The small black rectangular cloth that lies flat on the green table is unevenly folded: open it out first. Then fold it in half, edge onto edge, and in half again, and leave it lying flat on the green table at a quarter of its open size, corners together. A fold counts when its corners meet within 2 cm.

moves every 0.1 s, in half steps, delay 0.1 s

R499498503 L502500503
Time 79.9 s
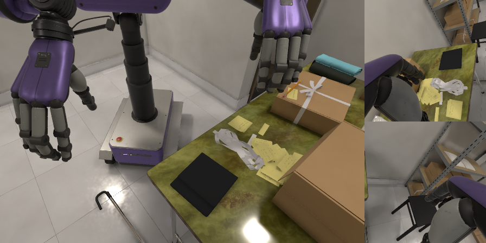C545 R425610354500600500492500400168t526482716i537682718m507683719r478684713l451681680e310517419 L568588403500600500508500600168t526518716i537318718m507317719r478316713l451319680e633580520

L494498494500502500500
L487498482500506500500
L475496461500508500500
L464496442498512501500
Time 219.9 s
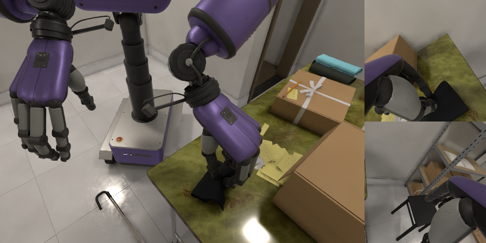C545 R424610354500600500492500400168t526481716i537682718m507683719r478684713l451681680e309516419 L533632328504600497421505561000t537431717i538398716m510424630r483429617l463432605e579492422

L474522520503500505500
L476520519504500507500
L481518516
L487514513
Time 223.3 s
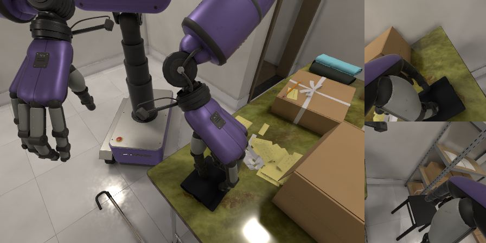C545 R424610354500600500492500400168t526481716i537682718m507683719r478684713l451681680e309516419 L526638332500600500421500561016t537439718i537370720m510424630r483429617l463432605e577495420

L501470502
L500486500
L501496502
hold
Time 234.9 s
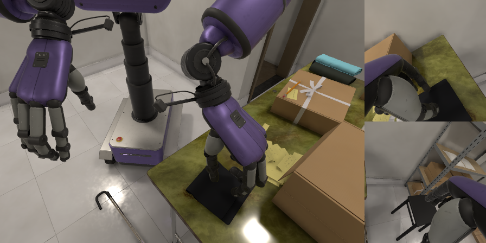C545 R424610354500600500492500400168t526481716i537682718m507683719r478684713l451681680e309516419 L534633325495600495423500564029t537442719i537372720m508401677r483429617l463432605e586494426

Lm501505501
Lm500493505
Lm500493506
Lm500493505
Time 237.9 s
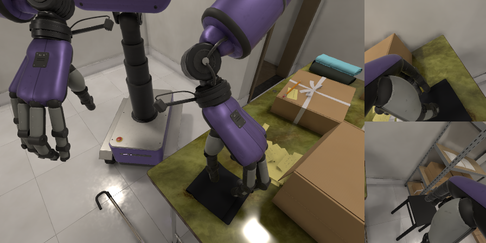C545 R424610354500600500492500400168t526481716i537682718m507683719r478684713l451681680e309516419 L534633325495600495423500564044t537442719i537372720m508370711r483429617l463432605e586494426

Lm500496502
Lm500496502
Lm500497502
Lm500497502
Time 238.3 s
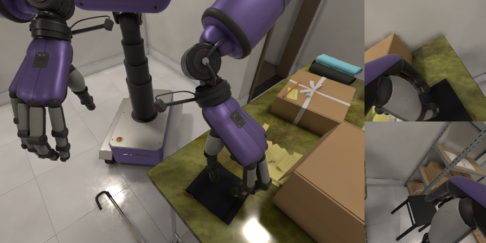C545 R424610354500600500492500400168t526481716i537682718m507683719r478684713l451681680e309516419 L534633325495600495423500564048t537442719i537372720m508363714r483429617l463432605e586494426

Lm500497502
Lm500497502
hold
Lm499497502
Lm499495502
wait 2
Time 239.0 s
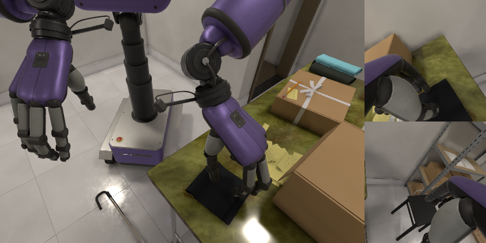C545 R424610354500600500492500400168t526481716i537682718m507683719r478684713l451681680e309516419 L534633325495600495423500564051t537442719i537372720m507356719r483429617l463432605e586494426

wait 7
L501504502
L503510501502500499500
L504518500
L503522498501500497500
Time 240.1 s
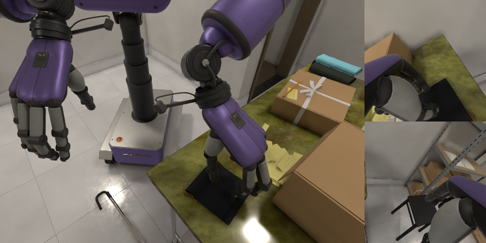C545 R424610354500600500492500400168t526481716i537682718m507683719r478684713l451681680e309516419 L534634325496600495423500564052t537442719i537372720m507355719r483429617l463432605e586495425

L503526501501500497500
L501526502
L503522501
L503514501
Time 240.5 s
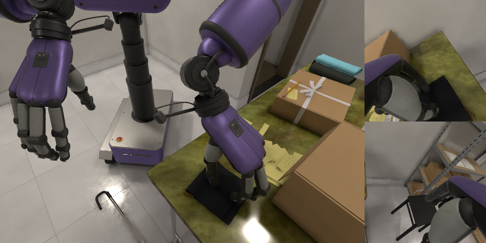C545 R424610354500600500492500400168t526481716i537682718m507683719r478684713l451681680e309516419 L534640324497600497423500564052t537442719i537372720m507355719r483429617l463432605e584498423

hold
hold
hold
hold
Li500506501
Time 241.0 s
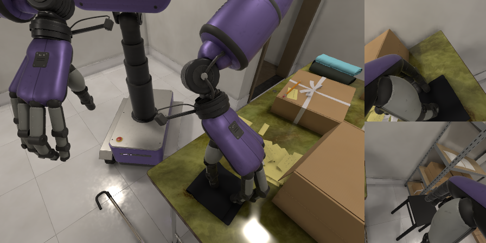C545 R424610354500600500492500400168t526481716i537682718m507683719r478684713l451681680e309516419 L534641324496600496423500564052t536442718i537372720m507354719r483429617l463432605e584498423

Li503505501
Li502512498
Li502512498
Li500511498
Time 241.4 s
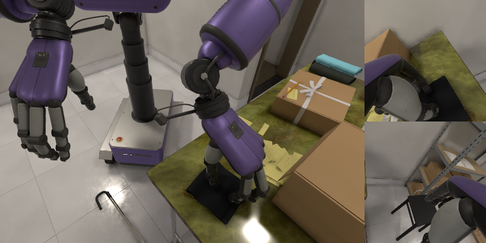C545 R424610354500600500492500400168t526481716i537682718m507683719r478684713l451681680e309516419 L534641324496600496423500564047t536442718i539381719m507355719r483429617l463432605e584498423

Li500511497
Li499511497
Li499511497
Li499511496
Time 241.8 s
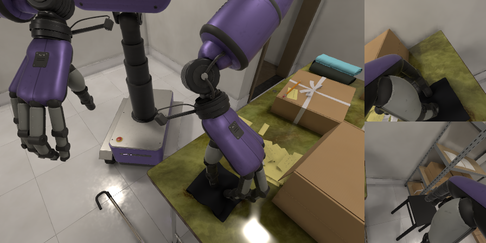C545 R424610354500600500492500400168t526481716i537682718m507683719r478684713l451681680e309516419 L534641324496600496423499564040t536441718i538396716m507355719r483429617l463432605e584498423

Li499511496
Li499511496
Li499510495
Lt500493500i499506499
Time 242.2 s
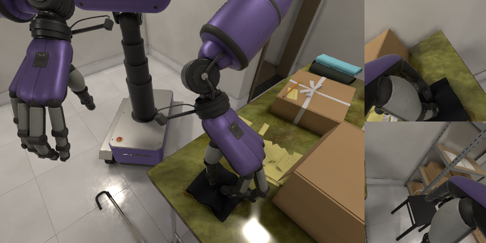C545 R424610354500600500492500400168t526481716i537682718m507683719r478684713l451681680e309516419 L534641324496600496423499564033t536441718i537409711m507355719r483429617l463432605e584498423

Li499510495
Li499510495
Lt500495499i499510495
Li499510495
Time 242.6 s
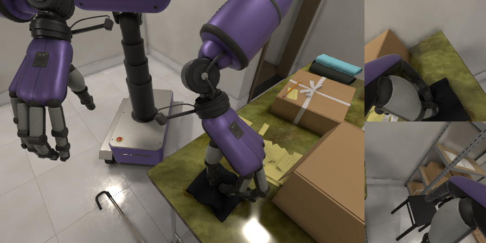C545 R424610354500600500492500400168t526481716i537682718m507683719r478684713l451681680e309516419 L534641324496600496423499564030t536440720i537414709m507354719r483429617l463432605e584498423

Li499510495
Lt501494499
L501510506501500497500
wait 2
L503500505
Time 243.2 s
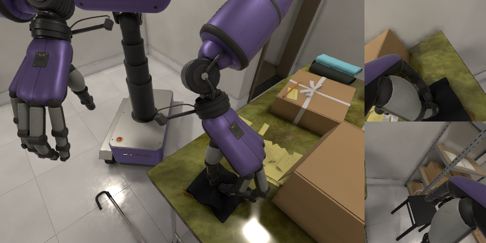C545 R424610354500600500492500400168t526481716i537682718m507683719r478684713l451681680e309516419 L534641324496600496423499564030t536441720i536415709m507354719r483429617l463432605e584498423

L505492504
L507482500i499510494
L512474493
L520476486i499510494
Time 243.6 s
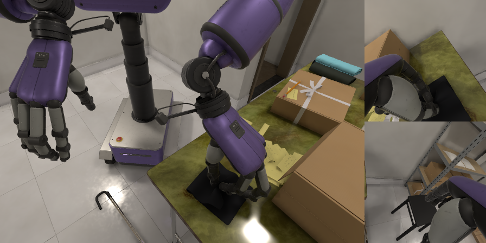C545 R424610354500600500492500400168t526481716i537682718m507683719r478684713l451681680e309516419 L535639324497600497423500564031t536442720i536417708m507355719r483429617l463432605e584497423

L523490484
L516508491
L504520500i500510494
L498520504
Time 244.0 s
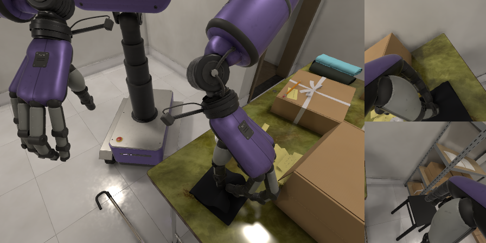C545 R424610354500600500492500400168t526481716i537682718m507683719r478684713l451681680e309516419 L539637321497600497423499564031t536443720i536418707m507354719r483429617l463432605e585497424

L498514504
L499508503
L500508504
Li498509494
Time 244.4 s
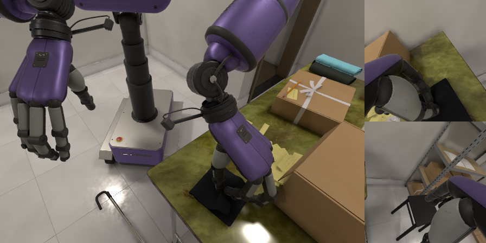C545 R424609354500600500492500400168t526481716i537682718m507683719r478684713l451681680e309516419 L539640321497600497423500564030t537443720i537419706m507354719r483429617l463432605e585498423

hold
hold
hold
hold
hold
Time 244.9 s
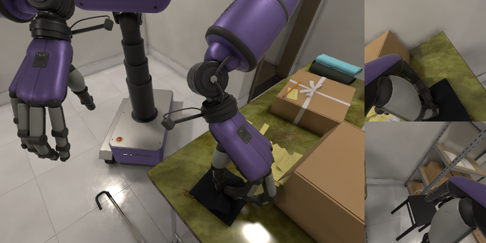C545 R424610354500600500492500400168t526481716i537682718m507683719r478684713l451681680e309516419 L539640321496600497423499564030t536443720i536419706m507354719r483429617l463432605e585498423

Li500510494
hold
hold
Li498507498
Li500490505
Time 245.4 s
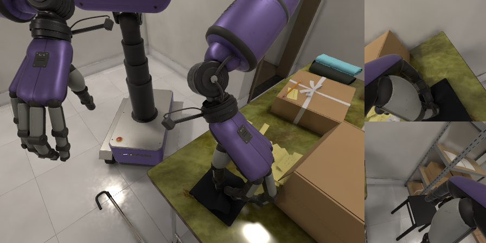C545 R424610354500600500492500400168t526481716i537682718m507683719r478684713l451681680e309516419 L539641321496600497423499564030t536443720i537419705m507354719r483429617l463432605e585498423

Li500490505
L500508504i500490505
Li499489505
Li499489504
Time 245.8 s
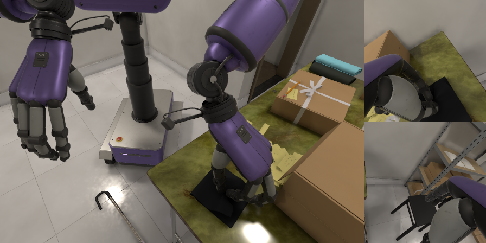C545 R424610354500600500492500400168t526481716i537682718m507683719r478684713l451681680e309516419 L538641321496600497423499564029t537437719i536409711m507354719r483429617l463432605e585499423

Li500489504
Li500489504
Li500489503
Li500491502
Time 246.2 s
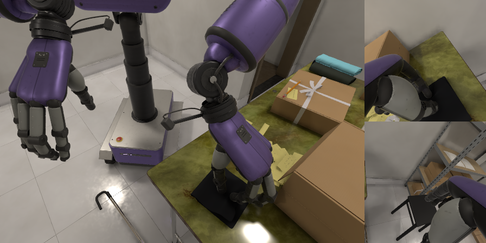C545 R424610354500600500492500400168t526481716i537682718m507683719r478684713l451681680e309516419 L538641321496600497423499564035t537436719i536394717m507354719r483429617l463432605e585499423

Li500492501
Li501491501
Li501491501
Li501491501
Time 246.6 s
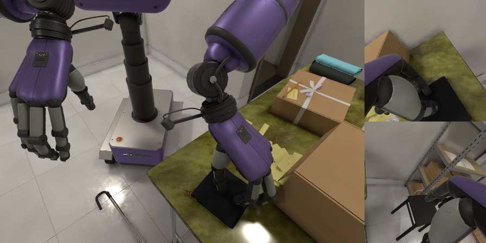C545 R424610354500600500492500400168t526481716i537682718m507683719r478684713l451681680e309516419 L538641321497600497423500564041t537435719i536382718m507354719r483429617l463432605e585499423

Li500491501
Li500491501
L499504503504498495500
L494502506509498492500
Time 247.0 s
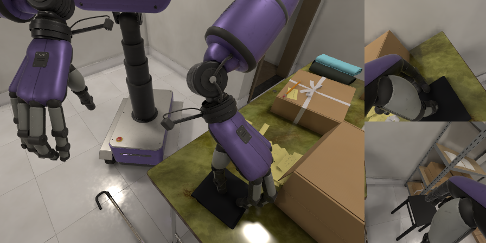C545 R424610354500600500492500400168t526481716i537682718m507683719r478684713l451681680e309516419 L539641321497600497423500564044t537435718i537373719m507354719r483429617l463432605e585499423

L483502515509498492500
L472502523504496495500t499501500
L469502530501496497500
L467502531501496497500
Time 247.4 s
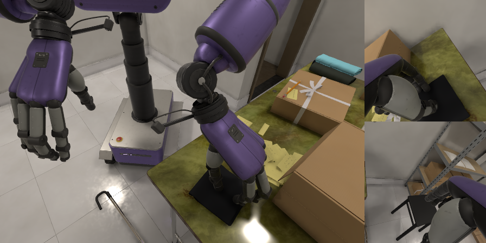C545 R424610354500600500492500400168t526481716i537682718m507683719r478684713l451681680e309516419 L535641324500600501422500562043t537432718i537371720m507354719r483429617l463432605e579498420

L467502531502494499500e468518477
L467502531503494501500e471522478
L472504528503496501500e471524478
L476502523503498501500
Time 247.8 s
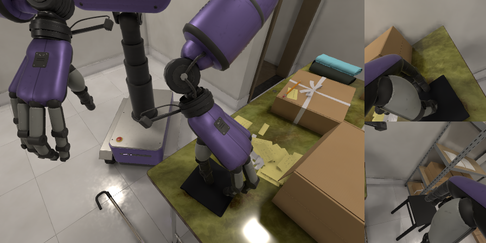C545 R424610354500600500492500400168t526481716i537682718m507683719r478684713l451681680e309516419 L528641329501600500419501559043t537432718i537371720m507354719r483429617l463432605e576497419

L483502515503498501500
hold
hold
hold
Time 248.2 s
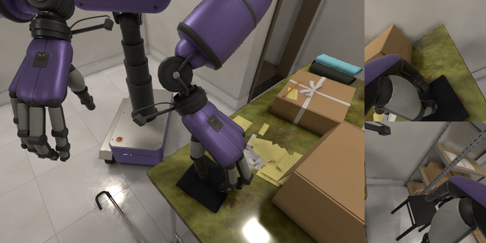C545 R424610354500600500492500400168t526481716i537682718m507683719r478684713l451681680e309516419 L525641331501600500418501558043t537432718i537371720m507354719r483429617l463432605e574497418

L500488504
L500472504502502499500
L501450502500504500500
L497438499500506500500
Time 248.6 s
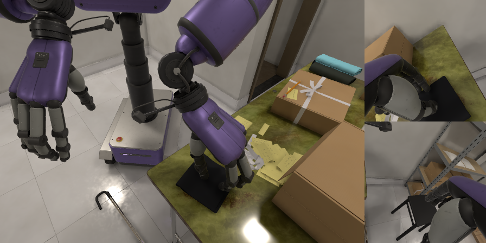C545 R424610354500600500492500400168t526481716i537682718m507683719r478684713l451681680e309516419 L525637332501600501419500559045t537434718i537370720m507354719r483429617l463432605e575496418

L497452499501516502500
L498480501503516501500
hold
hold
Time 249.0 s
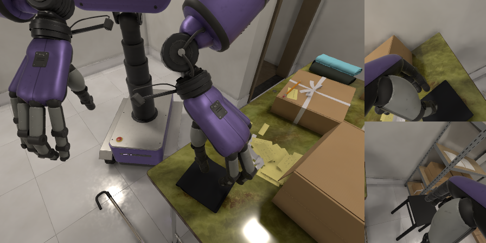C545 R424610354500600500492500400168t526481716i537682718m507683719r478684713l451681680e309516419 L525629331501600502425500566045t537434718i537370720m507354719r483429617l463432605e579490422

hold
hold
R499498503 L501494502500508500500
L500492500500516500500
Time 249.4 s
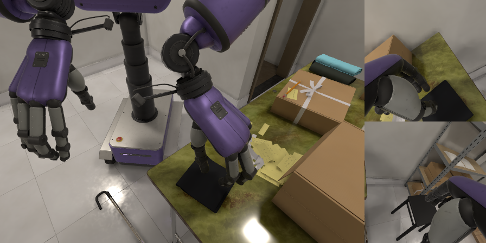C545 R424610354500600500492500400168t526481716i537682718m507683719r478684713l451681680e309516419 L525629331501600502425500566045t537434718i537370720m507354719r483429617l463432605e579491422

L500490500498522501500
L498488501498528501500
L499490503498532501500
L498490501498532501500
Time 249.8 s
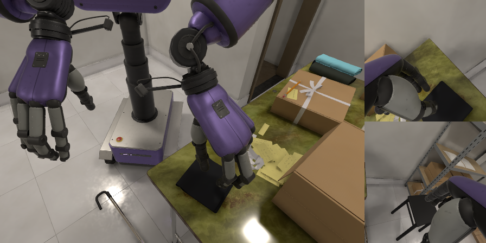C545 R423610354500600500492500400168t526481716i537682718m507683719r478684713l451681680e308516419 L524628331501600501439500579045t537434718i537370720m507354719r483429617l463432605e583489426

L501490502498532501500
L500490500499532503500
L500490500499532503500
L497490499499532503500
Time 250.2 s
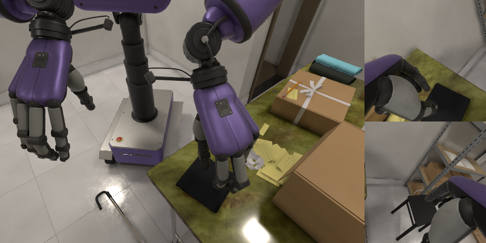C545 R423610354500600500492500400168t526481716i537682718m507683719r478684713l451681680e308516419 L524626330502600501461500592045t537434718i537370720m507354719r483429617l463432605e591489431

L498490501498530501500
L498490501497530502500
L500490500498530504500
L499490498499532503500
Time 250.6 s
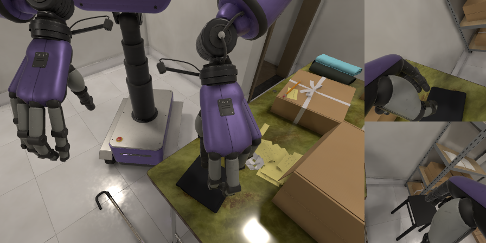C545 R423610354500600500492500400168t526481716i537682718m507683719r478684713l451681680e308516419 L523625330502600501485500599045t537434718i537370720m507354719r483429617l463432605e597489437

L499490498499532503500
L498490501499530503500e507514500
L500490500499530503500
L499488498498530504500
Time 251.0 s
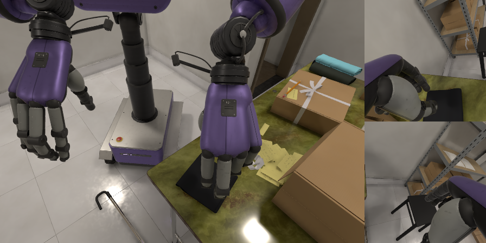C545 R423610354500600500492500400168t526481716i537682718m507683719r478684713l451681680e308516419 L523623329502600501510499600045t537434718i537370720m507354719r483429617l463432605e602489441

L499488498498530504500
L498490501499530503500
L500490500499530503500
L499488498498530501500
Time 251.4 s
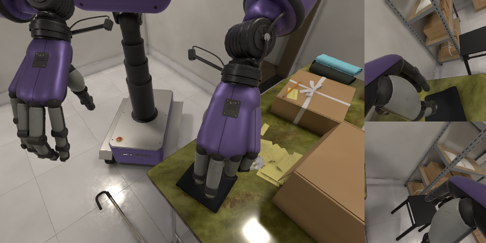C545 R423610354500600500492500400168t526481716i537682718m507683719r478684713l451681680e308516419 L522622329501600501534499594045t537434718i537370720m507354719r483429617l463432605e604488444

L499488498498530501500
L499490498499528503500
L499492498499522503500
L498494501498514504500
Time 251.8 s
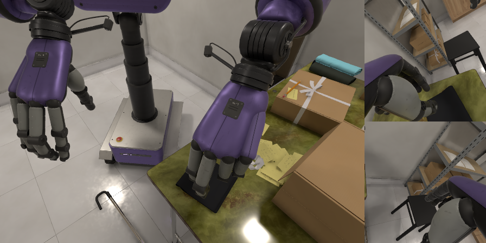C545 R423610354500600500492500400168t526481716i537682718m507683719r478684713l451681680e308516419 L522620328501600500555499584045t537434718i537370720m507354719r483429617l463432605e606490445

L499494503498506504500
hold
hold
hold
